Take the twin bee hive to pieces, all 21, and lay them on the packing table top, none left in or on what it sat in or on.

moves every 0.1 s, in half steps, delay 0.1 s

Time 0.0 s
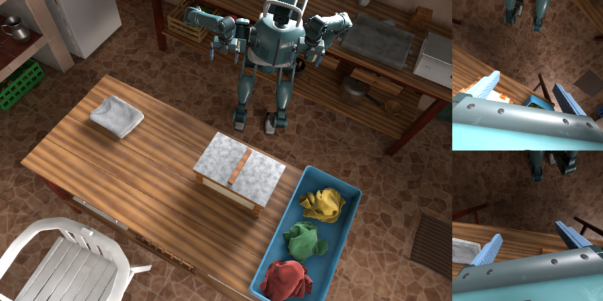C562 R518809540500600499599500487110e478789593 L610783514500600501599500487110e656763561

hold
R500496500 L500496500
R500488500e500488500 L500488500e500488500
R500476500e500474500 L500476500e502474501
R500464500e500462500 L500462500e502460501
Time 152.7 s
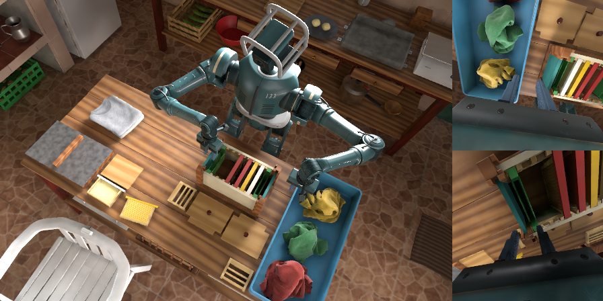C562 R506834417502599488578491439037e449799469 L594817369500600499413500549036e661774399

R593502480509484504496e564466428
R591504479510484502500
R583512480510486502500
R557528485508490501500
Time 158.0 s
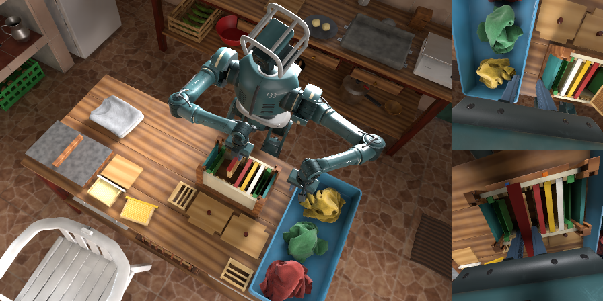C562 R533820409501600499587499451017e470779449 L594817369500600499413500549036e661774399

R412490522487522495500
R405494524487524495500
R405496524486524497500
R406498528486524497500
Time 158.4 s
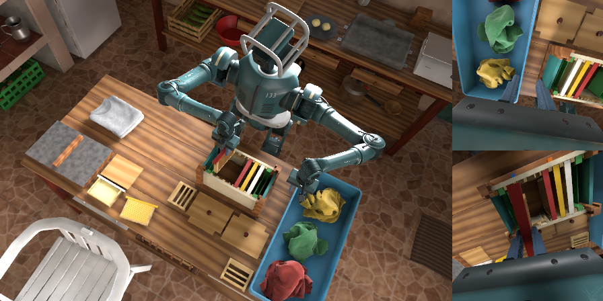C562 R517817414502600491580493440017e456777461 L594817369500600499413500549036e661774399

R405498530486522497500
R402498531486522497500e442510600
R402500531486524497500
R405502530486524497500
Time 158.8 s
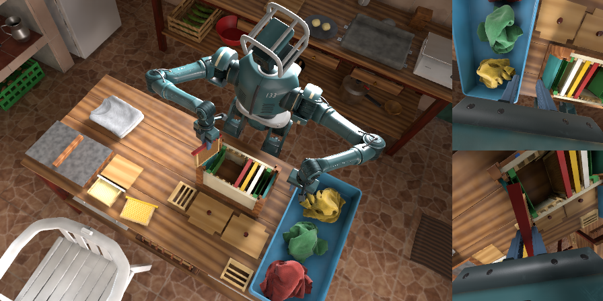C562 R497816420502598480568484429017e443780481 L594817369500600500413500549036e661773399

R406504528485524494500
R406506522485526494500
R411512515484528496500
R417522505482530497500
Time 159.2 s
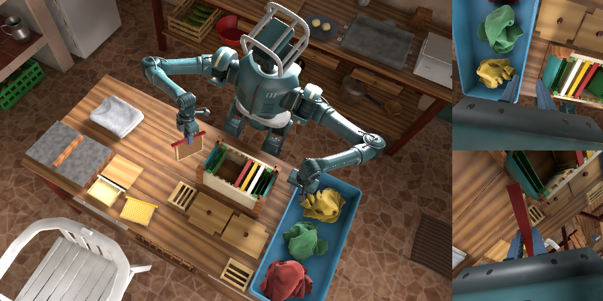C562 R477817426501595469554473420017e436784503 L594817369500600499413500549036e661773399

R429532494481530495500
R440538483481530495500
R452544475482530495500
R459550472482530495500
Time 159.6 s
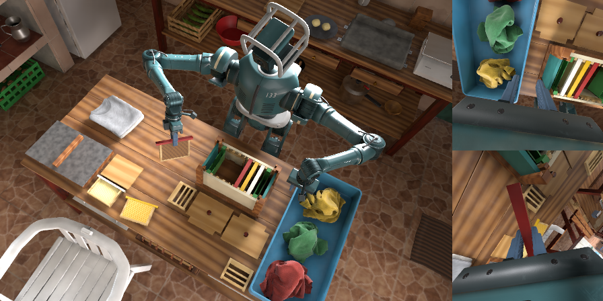C562 R462824425496590457535461415017e435789516 L594817369500600499413500549036e661773399

R464554471481530495500
R465556469481530495500
R465554467481530495500
R465554467481530495500
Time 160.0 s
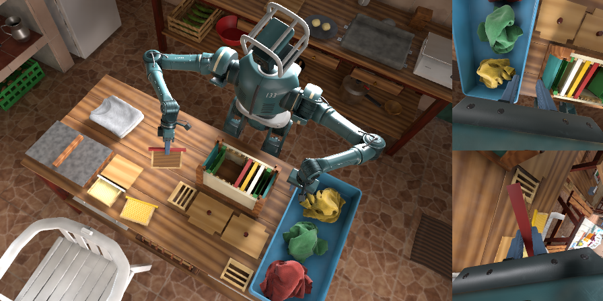C562 R454835419489584447515449415017e435793519 L594817369500600499413500549036e661773399

R466552470481530495500
R466550470481530495500
R465548469481530495500
R465550469482530495500
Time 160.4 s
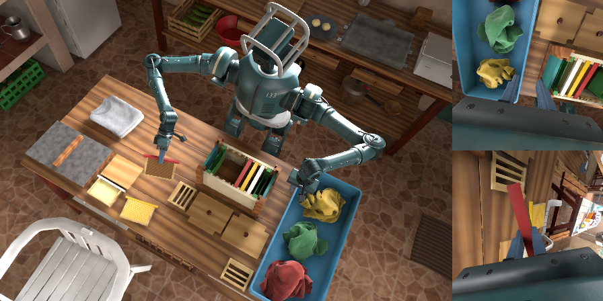C562 R446846413479577439495437422017e436799518 L594817369500600499413500549036e661773399

R465552469481530495500
R463554469481530495500
R464558471484526496500
R468562473486522497500
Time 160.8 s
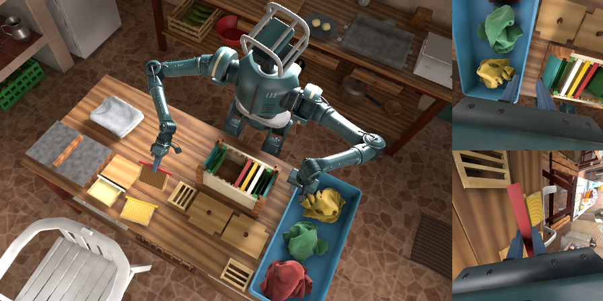C562 R437858406467569435475427436017e437808512 L594817369500600499413500549036e661773399

R477558476491514496500
R486552480
R493540485
R496530488
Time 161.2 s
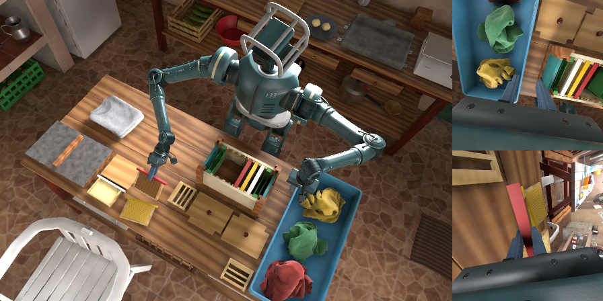C562 R433869402463566435468425442017e439813509 L594817369500600499413500549036e661773399

R498518495
Re500498494
hold
hold
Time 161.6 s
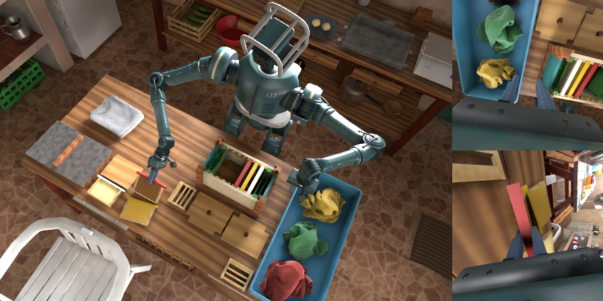C562 R433874400463566435468425442017e439815507 L594817369500600499413500549036e661773399

hold
R499502502499500502500
R499506502
R499508502
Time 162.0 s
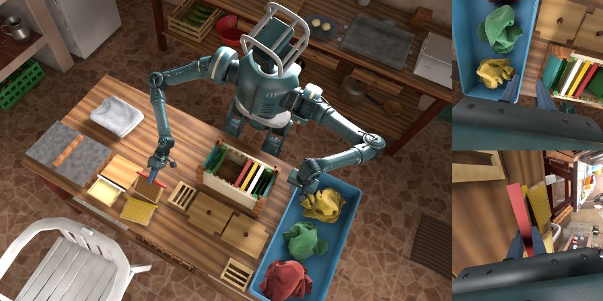C562 R433874400463566435469425442017e439815507 L594817369500600499413500549036e661773399

R499508502498502499500
R501508503
R500498500502500501500
hold
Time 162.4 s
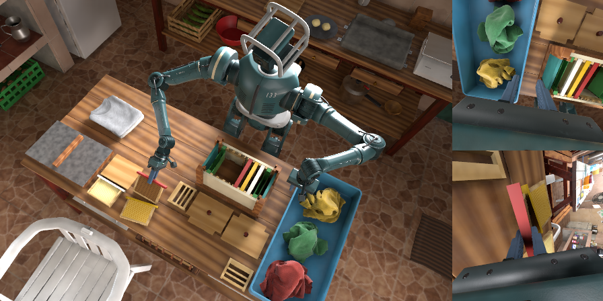C562 R433875401462565434468424444017e440816507 L594817369500600499413500549036e661773399

hold
hold
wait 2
R500500500500500500533
hold
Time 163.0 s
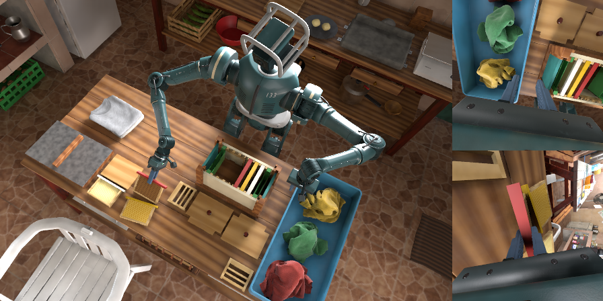C562 R433875400463566435469425442019e440815507 L594817369500600499413500549036e661773399

hold
hold
hold
hold
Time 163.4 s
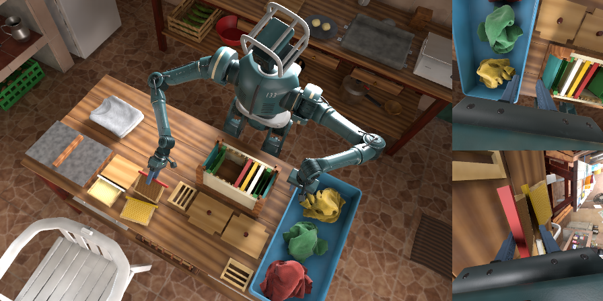C562 R433875400463566435469425442050e440815507 L594817369500600499413500549036e661773399

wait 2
R501506503
R504512506498502499500
R505518508
R508522507
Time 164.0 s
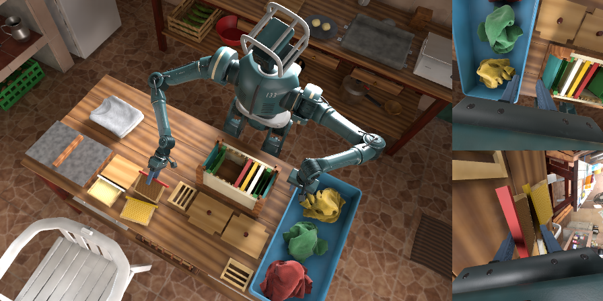C562 R433876401462565434468424443050e440816507 L594817369500600499413500549036e661773399

R512524502500498500500e520548516
R507526505e538584530
R505520510e550596536
R499510515e551584535
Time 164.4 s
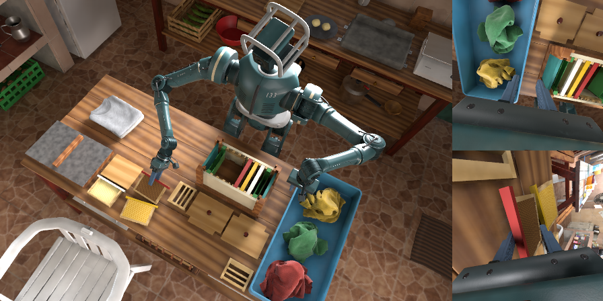C562 R435882402463566434468425443050e447831512 L594817369500600499413500549036e661773399

R498502512e536552522
R495500507
hold
hold
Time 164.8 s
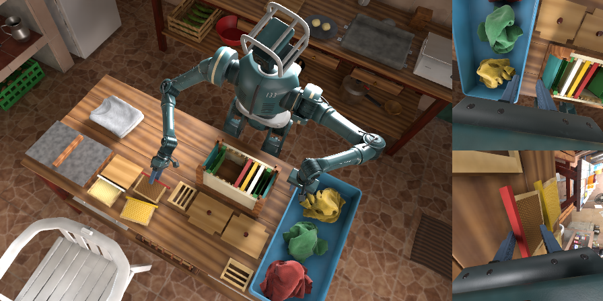C562 R435882404463565434468424443050e451837515 L594817369500600499413500549036e661773399

hold
R516480508507490503500
R532460517516478504500
R538448519518470505500
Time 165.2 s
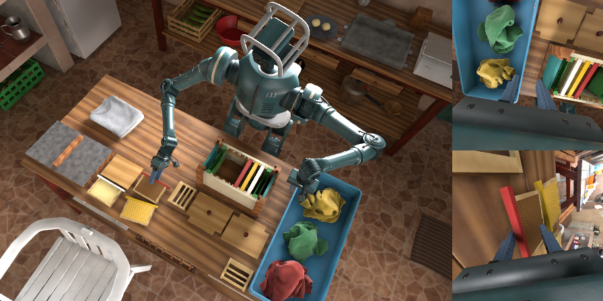C562 R436881405464566434470425441050e450836515 L594817369500600499413500549036e661773399

R538452519518470505500
R536452518519470505500
R537452516519470505500
R537452514519470505500
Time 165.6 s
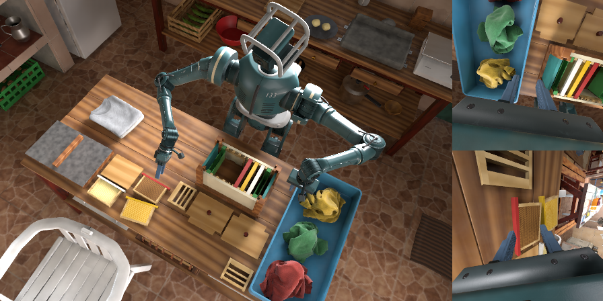C562 R444869409476575438489434425050e444825517 L594817369500600499413500549036e661773399

R539454515519470505500
R537452516518470505500
R536454518518470505500
R535454520519470505500
